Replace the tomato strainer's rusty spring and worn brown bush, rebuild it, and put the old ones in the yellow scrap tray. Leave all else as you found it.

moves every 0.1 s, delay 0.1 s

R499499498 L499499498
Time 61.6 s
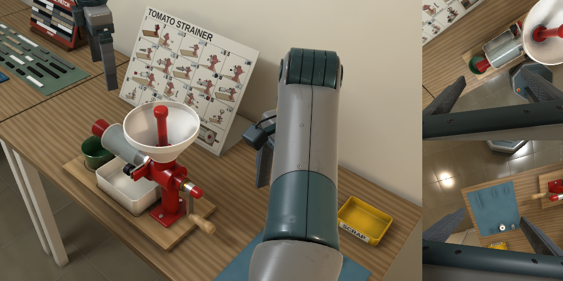C541 R533640365500600500457500590128e512603288 L440633463500600500543500410128e355572448

R499496498 L499496498
R499490498e499492503 L499489498e504491500
R499480499e499483503 L500480498e504482500
R499471498e499474503 L500470498e504473500
R499465498e498469504 L499464498e504469499
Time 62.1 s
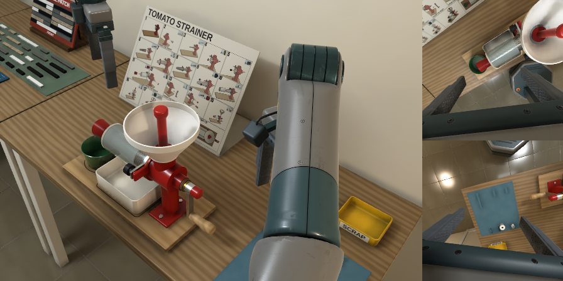C541 R533637365500600500457500590128e512601288 L440631463500600500543500410128e355570448

R499466498e498469504 L499465499e504469499
R500468498e499471504 L499468499e504471500
R500472499e500473503 L499472499e504472501
R500477499e501476501 L500477499e503474502
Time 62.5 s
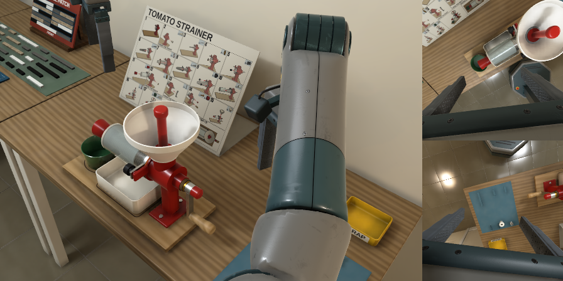C541 R533627365500600500457500590128e512591288 L440620462500600500543500410128e356560447

hold
R499492498 L499492498
R499497498
hold
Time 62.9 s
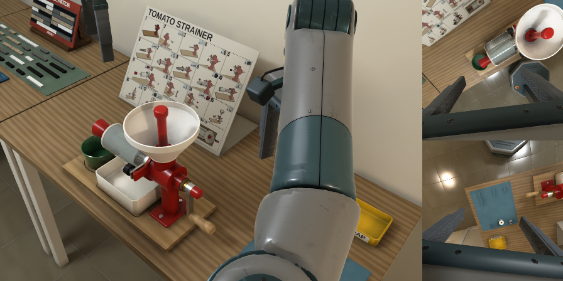C541 R533622365500600500457500590128e512585288 L440615463500600500543500410128e355554448

hold
B500500501
B503500509
B508500523
B513501539
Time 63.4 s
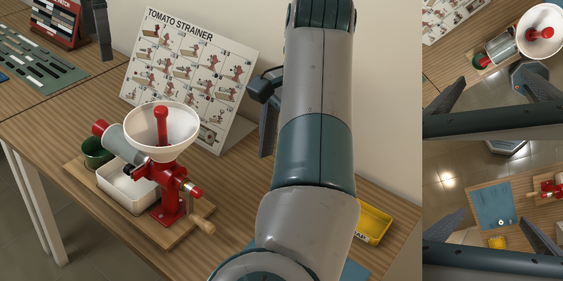C541 R533621366500600500456500590128e513584289 L438614463500600500544500410128e354553448

B517501552
B520502562
B522502568
B522502570
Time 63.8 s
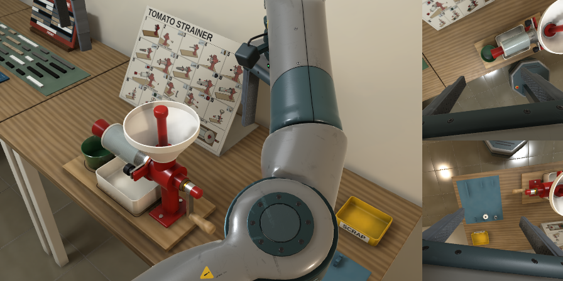C541 R528622393500600500443500582128e518585313 L420615475500600500557500418128e339553447

B521501567
B519501559
B515501547
B510501533
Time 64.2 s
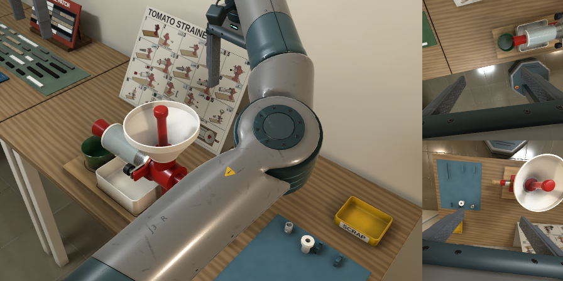C541 R514621426500600500428500570128e521584346 L393615485500600500572500430128e319553442

B505501517
hold
hold
hold
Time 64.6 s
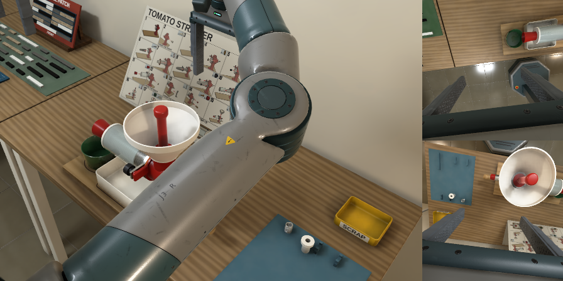C541 R508621436500600500424500565128e520584356 L383615487500600500576500435128e312553439

hold
hold
hold
hold
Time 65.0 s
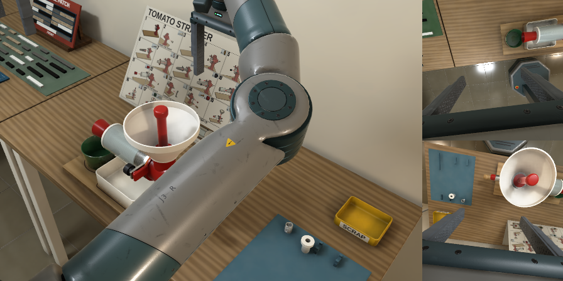C541 R509621435500600500424500565128e520584356 L384615487500600500576500435128e312553440

hold
hold
hold
hold
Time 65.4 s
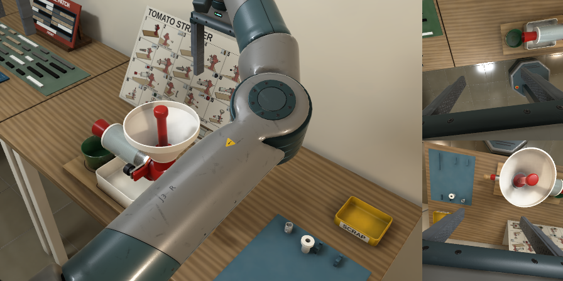C541 R509621435500600500424500565128e520584356 L384615487500600500576500435128e312553440

R509502489500505507494e509500490
R519505478499510514483e519498477
R533509463498517524500e533501458
R542512453498522531488e541508449
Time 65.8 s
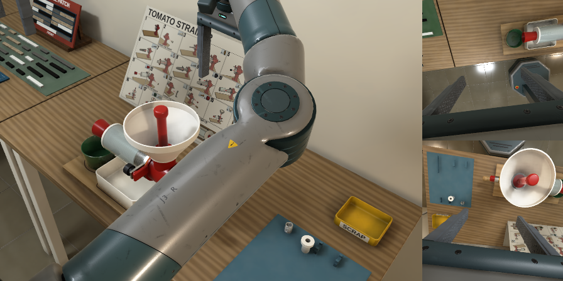C541 R510622433495600500427496568111e523584353 L383615487500600500576500435128e312553440

R541519450498526536500e546525444
R534527453498527539489e546543444
R518541460498528540500e544559443
R503553466497528540489
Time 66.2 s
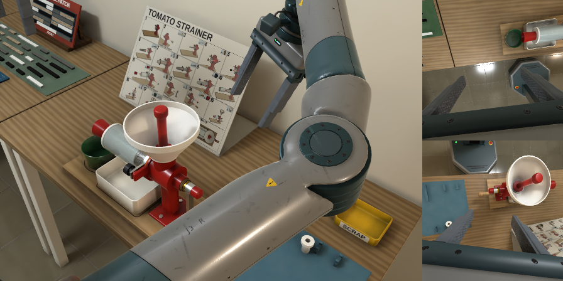C541 R523628419460592503451476584088e537589336 L384614487500600500576500435128e312553440

R491563471497528540500
R485567474497528540489
R483569476497528540500
R482570477497528540488
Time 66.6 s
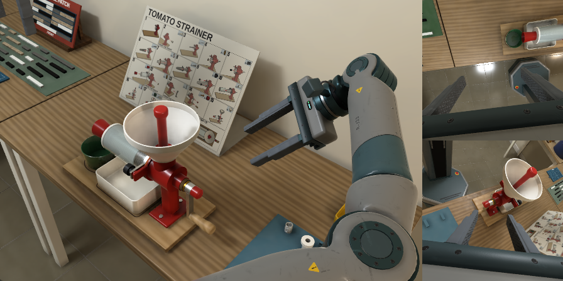C541 R522646410429568518492466594066e549613316 L384615487500600500576500435128e312554440

R479568482497528540500e501578436
R474565488497528539489
R464556500497528539500
R456548510497527538495
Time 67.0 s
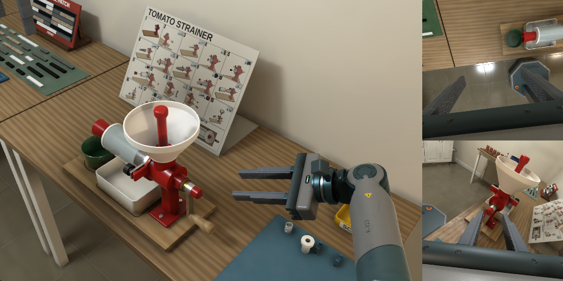C541 R516668404415534541533475591043e551637295 L384614487500600500576500435128e312553440

R456537515498523532500
R463527515498518525500
R476515511499512516500
hold
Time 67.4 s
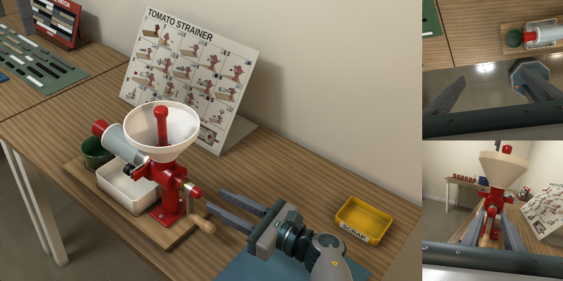C541 R504681408421506562561495579038e545657284 L384615487500600500576500435128e312553440

hold
R498500500
hold
hold
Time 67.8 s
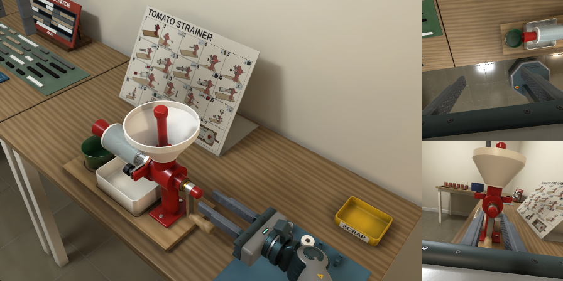C541 R501683410425500566566500575038e543661283 L384615487500600500576500435128e313553440

hold
hold
R498498498
hold
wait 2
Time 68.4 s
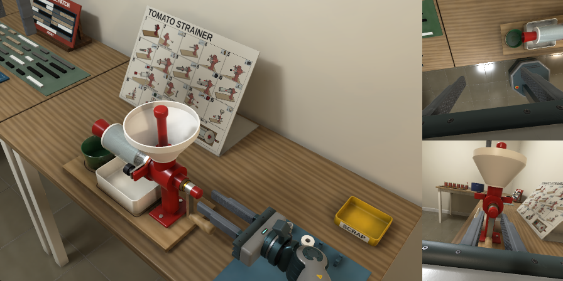C541 R500683409425500566566500575038e543661283 L384615487500600500576500435128e313553440

hold
R492499507
R484499514501499500500e499503516
R477498520
R475498521
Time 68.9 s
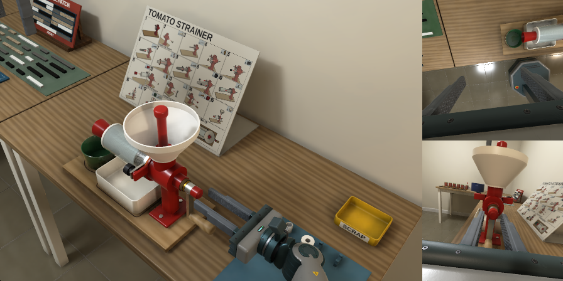C541 R498683412424500566566500576038e543662284 L384614487500600500576500435128e312553440

R477498519
R482499514
R489499508
hold
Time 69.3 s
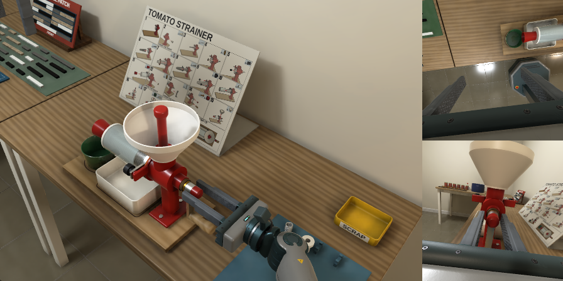C541 R491683418424500565565500576038e542664290 L384615487500600500576500435128e313553440

R498499501
hold
R499499499500500500462
hold
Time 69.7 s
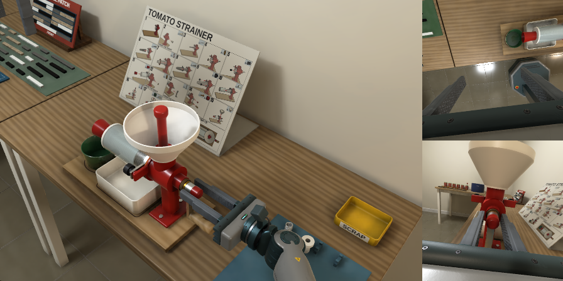C541 R490683419424500565565500576037e542664291 L384615487500600500576500435128e313553440

hold
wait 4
R505499494
R511499489
R521499481
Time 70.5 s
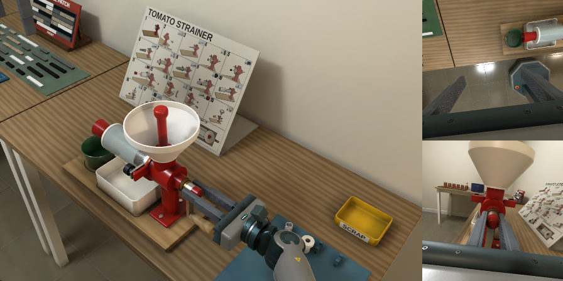C541 R490683419424500565565500576025e542664291 L384615487500600500576500435128e312553440

R529499474499500498500
R533502471494500493500
R534506470488500485500e517456478
R534509471480500477500
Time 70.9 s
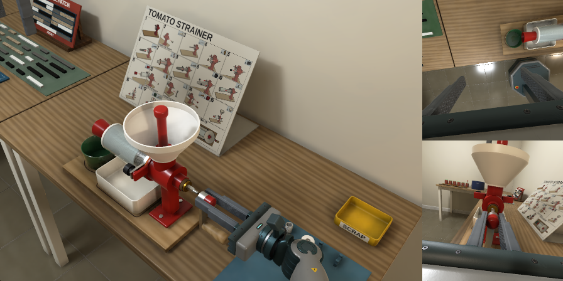C541 R499683411424504565565500576025e544661285 L384614487500600500576500435128e312554440

R535512470475500471500e521430486
R536515470471500467500e518428494
R538519469469500464500e514429503
R539523470468501463500
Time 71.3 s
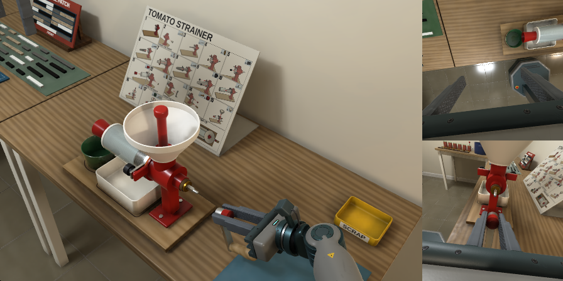C541 R510688402431543559565500576025e550641280 L384615487500600500576500435128e313554440

R539528471468501462500
R539532472468501462500
R538534473468500462500
R538535473468500462500
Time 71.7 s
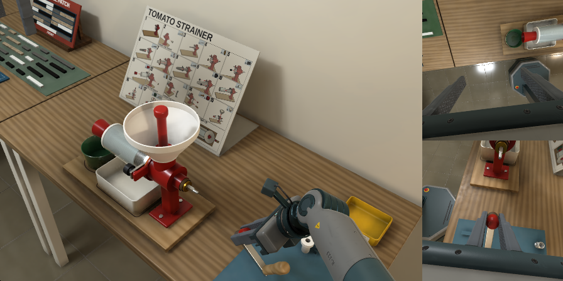C541 R521697393457582537565500576025e553622284 L384614487500600500576500435128e313553440

R537534474469500463500
R531534478474500468500e493479557
R522535484481500476500e492490551
R513535490488500485500
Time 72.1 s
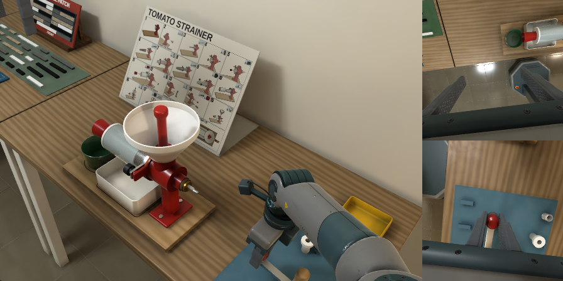C541 R532708386491599508566500576025e552611299 L384615487500600500576500435128e313553440

R505533494
R502526497
R500519498
hold
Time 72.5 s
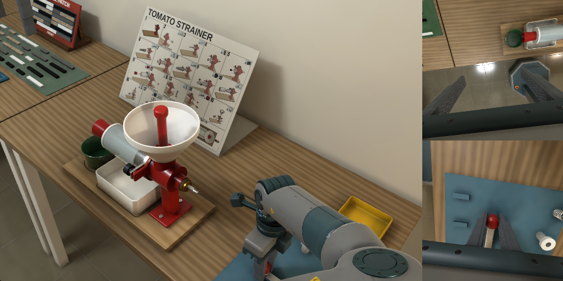C541 R535719384500600500566500575025e550613308 L384615487500600500576500435128e313554440

R499505499500500500516
hold
R499500499
hold
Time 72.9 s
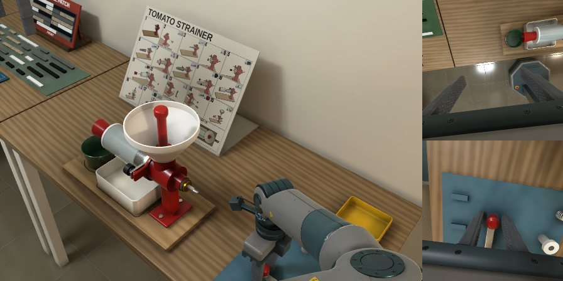C541 R534721384500600500566500575041e550614309 L384615487500600500576500435128e313554440

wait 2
R500486499
R499472499501500501500
R495458503505500505500
R488453507509500510500
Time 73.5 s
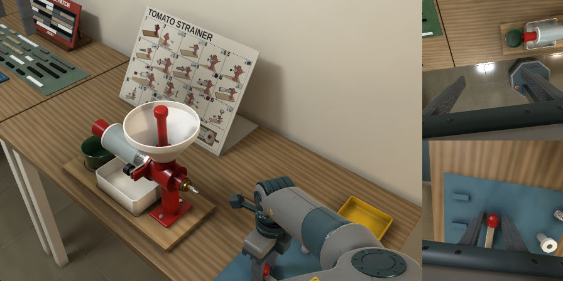C541 R534718384500600500566500575041e550613309 L384615487500600500576500435128e313554440

R477457514517500519500e506500462
R469463520523500527500e506513456
R464467525528500533500e506528452
R462469527531500536503e503540455
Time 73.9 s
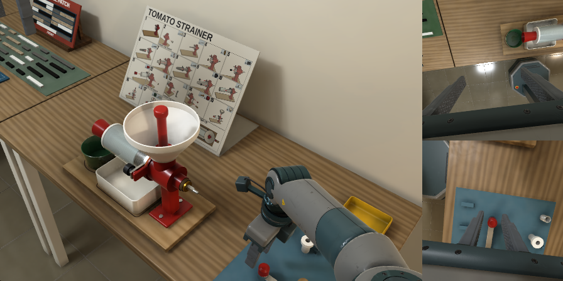C541 R528704388484598514566500576041e552611298 L384614487500600500576500435128e312554440

R462468528533500537500e500549459
R463467528533500537496e497556464
R464468528533501537500e494561474
R465470529533501537497
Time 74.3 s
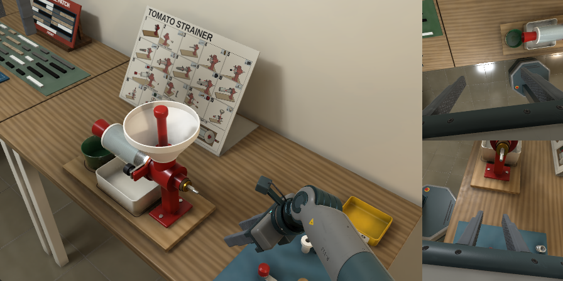C541 R516695396449575542565501576042e553624285 L384614487500600500576500435128e312553440

R466474529533501537500
R466477530532501537500
R468482529529502533500
R468485529524502527500
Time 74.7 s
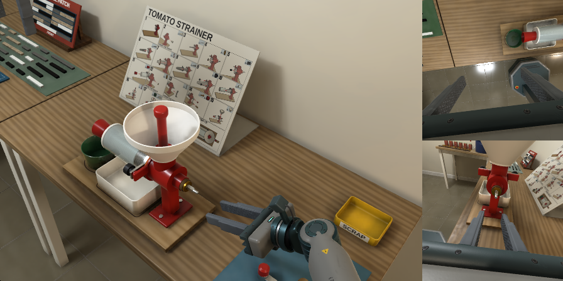C541 R505686406428533561564500577039e549645281 L384614487500600500576500435128e312554440

R467491529516502518500
R466495528
R471497524504501505500
R478499517e495509519
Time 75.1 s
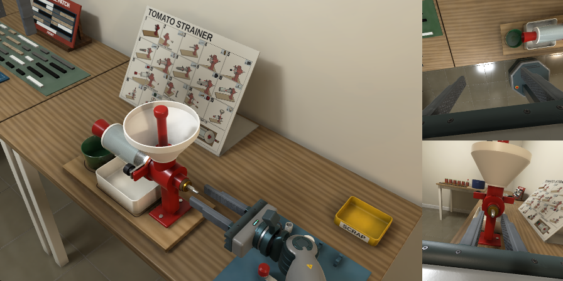C541 R495683415424502565565500576039e543664287 L384615487500600500576500435128e313554440

R487499510
R493499504
hold
R499499500500500500461
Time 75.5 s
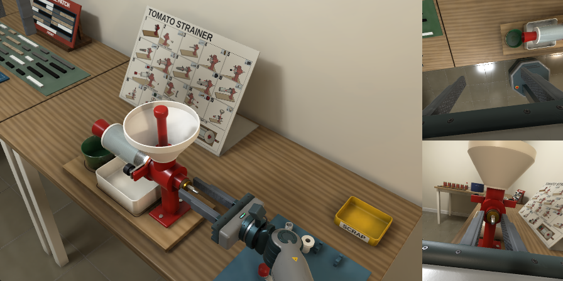C541 R489683419424500566566500576039e541666291 L384615487500600500576500435128e313553440

hold
hold
hold
hold
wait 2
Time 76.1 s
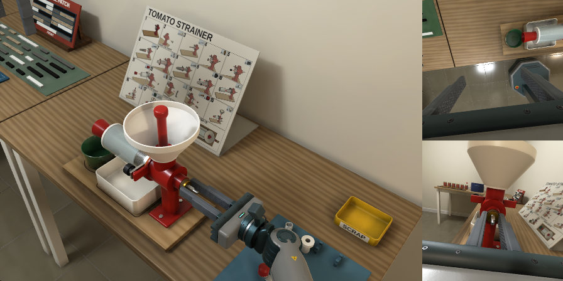C541 R489683420424500566566500576026e541666292 L384615487500600500576500435128e312553440

hold
hold
R500499498
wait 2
R505499494
R512500488
R522500480
R528501474499500498500
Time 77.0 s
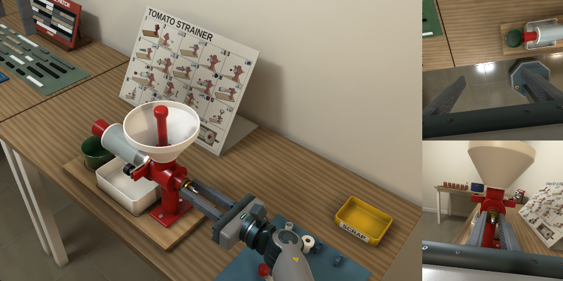C541 R490683419424500566566500576026e542666291 L384615487500600500576500435128e312553440

R531505473492500491500
R530509474485500482500
R528513476477499474500
R528516476473500469500e522430495
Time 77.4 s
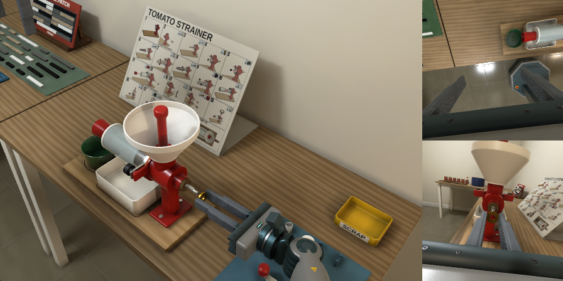C541 R499684411425510565566500575026e545659284 L384614487500600500576500435128e312553440

R529519477470500465500
R531522477469500464500
R531525478468500463500
R530528479468501462500
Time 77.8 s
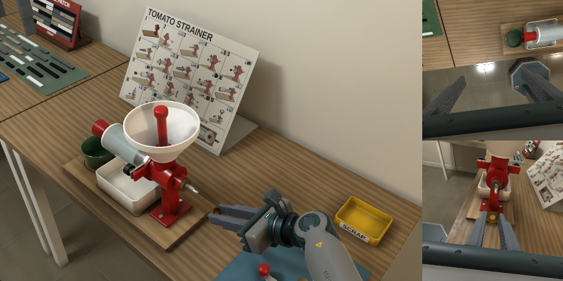C541 R507690404435552555565500576026e551637283 L384614487500600500576500435128e312553440

R529530480468501462500e502440549 Le503500501
R529531480468501462500e497447558
R529531480468500462500e491453569
R527531481470500464500
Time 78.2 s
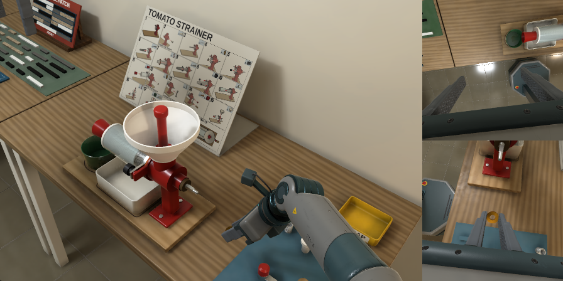C541 R516700398463588531565501576026e553618295 L384615487500600500576500435128e313553440

R522532485476500471500
R515534490483500479500
R508534494
R503533496
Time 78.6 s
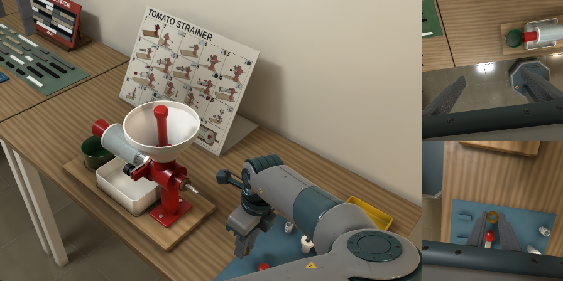C541 R524710393495600504565500576026e549610314 L384615487500600500576500435128e313553440

R501527497
R500519498
R499511499
R499505499500500500515
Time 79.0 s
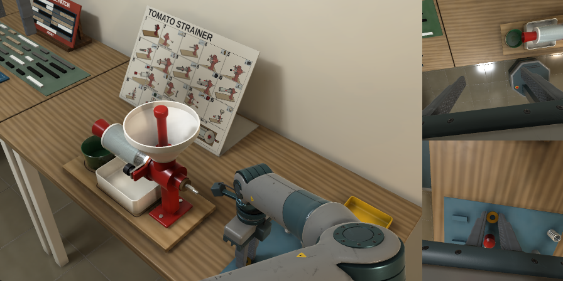C541 R525720392500600500565500576026e548614319 L384615487500600500576500435128e312553440

R499502499500500500512
hold
hold
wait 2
R500486499
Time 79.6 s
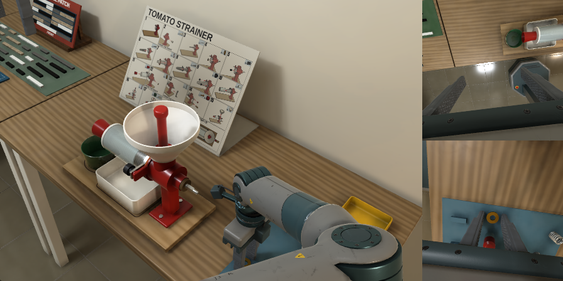C541 R524721392500600500565500576038e548615320 L384615487500600500576500435128e312553440

R499472499501500501500
R496456502505500505500e504479483
R491450504510500511504
R484453508517500520500
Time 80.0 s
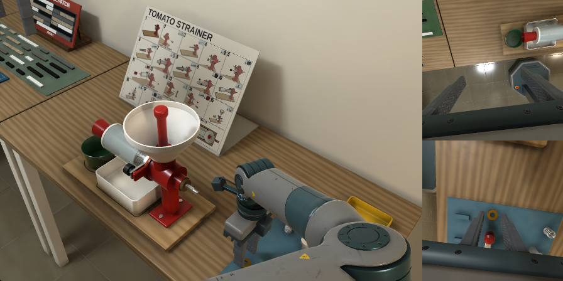C541 R524713393497600503565500576038e548612317 L384615487500600500576500435128e312553440

R479459511524500528500
R476463513529500534500
R475464515532500537500
R475464516533500538500
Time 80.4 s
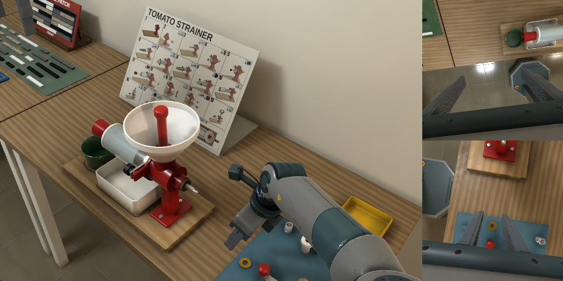C541 R517700396469592526565500576042e552614301 L384615487500600500576500435128e312553440

R475465518533501538500
R475470520533501537500
R474474522533501537505e488571477
R474478523533501536500e484574490
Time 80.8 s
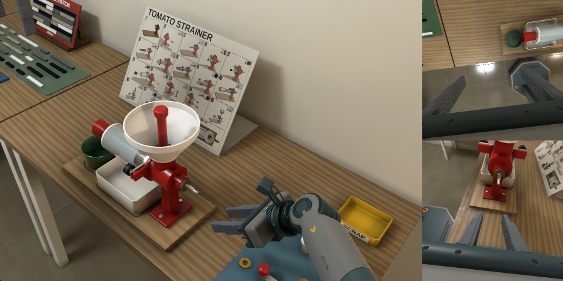C541 R508690402438559552564501576042e552630285 L384614487500600500576500435128e312553440

R475481523532502536500
R474484524528502532497
R473488525522502526500
R469492527515502517500
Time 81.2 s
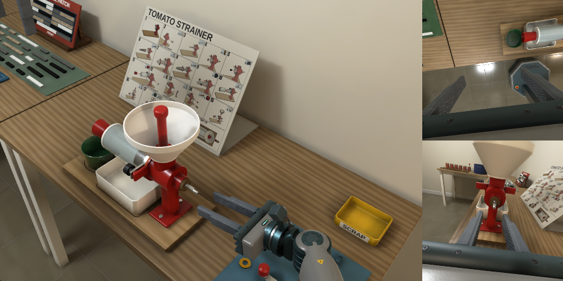C541 R500684410425515564565500576044e547653283 L384615487500600500576500435128e312553440

R466496529
R469498526504501504500
R475499520
R485499512
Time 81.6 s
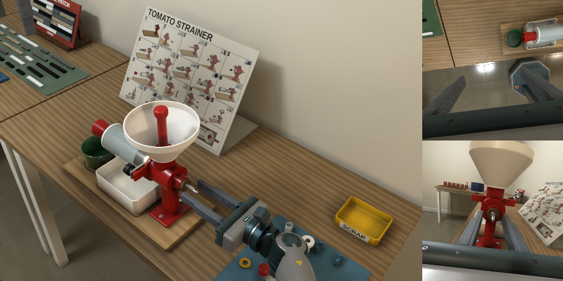C541 R491683418425500566566500575044e541666289 L384615487500600500576500435128e313553440

hold
hold
R499499500500500500460
R499499499500500500460e502497503
R499499499500500500460
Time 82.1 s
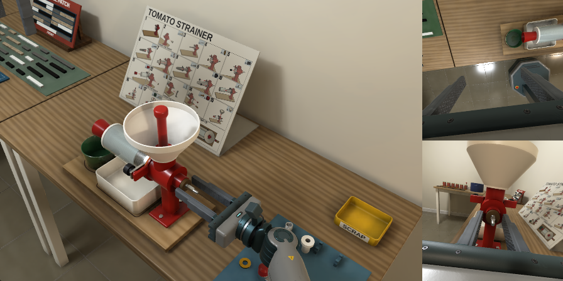C541 R488683421425500566566500575044e540667292 L384615487500600500576500435128e313553440

hold
hold
R499499498500500500490
R499499498500500500490
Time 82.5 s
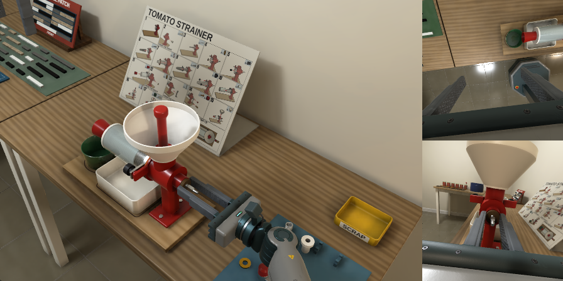C541 R488683421425500566566500575031e541666293 L384615487500600500576500435128e313554440

R499499498500500500490
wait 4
R505499494
R511499488
R522499478
R533499470
R539500464500499500500
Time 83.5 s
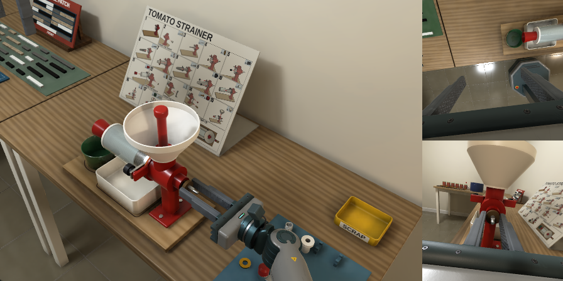C541 R490683419425500566566500575031e541666290 L383615487500600500576500435128e312554440

R542499463500499499500
R544500468501498493500e508481482
R545501476501496485500
R550503486501493473500
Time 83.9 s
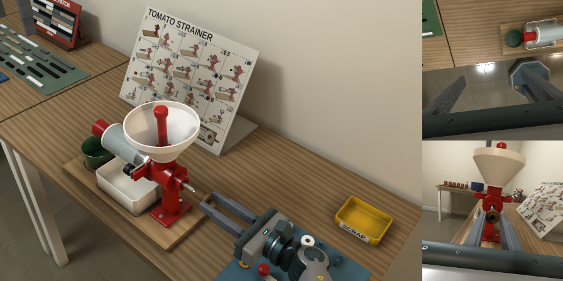C541 R503683408425501566566499575031e543663281 L384614487500600500576500435128e313554440

R554503494500491463500
R558504499500489457500
R560504502500489454500
R561505503500489453500
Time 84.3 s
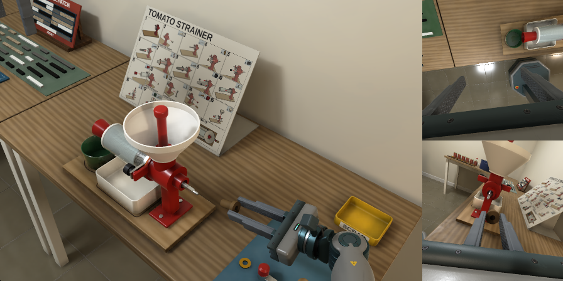C541 R519684405424526559555477580031e548651284 L384615487500600500576500435128e313553440

R562506503500489452500
R563510504500489452500
R564513506500490452500e505465521
R564515508500490452500e503470519
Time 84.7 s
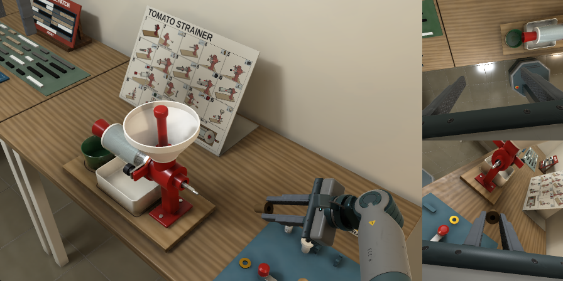C541 R538687406439561551527455585031e551638291 L384615487500600500576500435128e313553440

R565516509500490452500e502473517
R565517509501489452500e501479514
R565516510501489452500
R565515510501489452500
